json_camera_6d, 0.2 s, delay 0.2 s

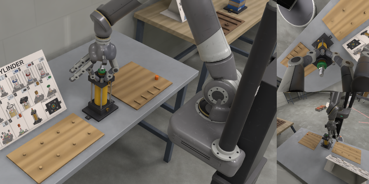R -157 -64 1491, -9 78 62, -99 0 -15, 17, tips 0 -21 176, 30 124 158, 0 19 178, -30 125 157. Base. Camera 1101, 10 -78 -62
{"arm": {"position": [-0.157, -0.064, 1.491], "rotation": [0.114, 0.623, -0.774, -0.989, 0.000, -0.145], "gripper": 0.017, "thumb": [0.000, -0.021, 0.176], "index": [0.030, 0.124, 0.158], "middle": [0.000, 0.019, 0.178], "ring": [-0.030, 0.125, 0.157]}, "base": [0.000, 0.000, 0.000]}

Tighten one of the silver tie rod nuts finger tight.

{"arm": {"position": [-0.157, -0.064, 1.491], "rotation": [0.112, 0.623, -0.774, -0.990, -0.001, -0.144], "gripper": 0.000, "thumb": [0.000, -0.017, 0.175], "index": [0.030, 0.124, 0.156], "middle": [0.000, 0.010, 0.177], "ring": [-0.030, 0.125, 0.157]}, "base": [0.000, 0.000, 0.000]}
